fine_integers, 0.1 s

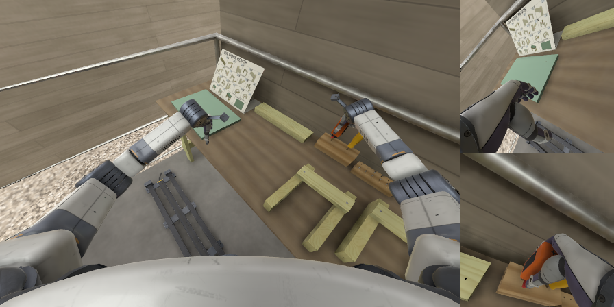R 701 -550 164, 21 -3 -98, 54 -83 14, 51, tips 11 8 127, 19 75 128, 2 74 125, -10 41 59, -22 41 53. L 649 102 166, 0 0 -100, -100 4 0, 83, tips 15 2 124, 21 -96 125, 4 -96 125, -12 -96 122, -27 -95 107. Base. Head 0 52. Camera 126 0 685, 62 0 -79, 0 -100 0
70146,-54960,16371,29140,8769,2940,5133,1072,839,12720,1948,7541,12814,200,7403,12475,-1037,4146,5915,-2206,4060,5329,64913,10201,16645,-21735,22657,17,8344,1484,241,12413,2131,-9602,12538,392,-9603,12535,-1236,-9648,12183,-2725,-9537,10682,0,0,0,-6,9071

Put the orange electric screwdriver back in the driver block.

70115,-54940,16496,29141,8769,2946,9007,1472,-1361,12220,2248,9941,12214,432,9185,12459,-1037,4146,6415,-2100,3962,5703,64899,10250,16650,-21735,22657,11,8371,1470,242,12409,2205,-9576,12533,391,-9583,12535,-1233,-9629,12185,-2773,-9772,10517,1,0,0,-29,9071
